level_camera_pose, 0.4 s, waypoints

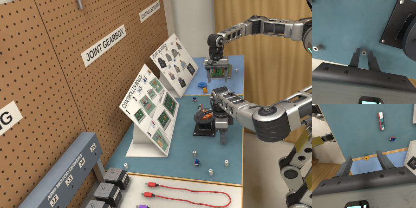R 220 596 1172, 0 100 0, -95 0 30, 73. L 165 701 834, 0 100 0, 25 0 97, 24. Base. Camera 728, -9 50 86, 98 18 0
R555649543500600500405500530073 L541675459500600500525500597024 B500500500

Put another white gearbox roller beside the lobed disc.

L541676458500600500525500597000
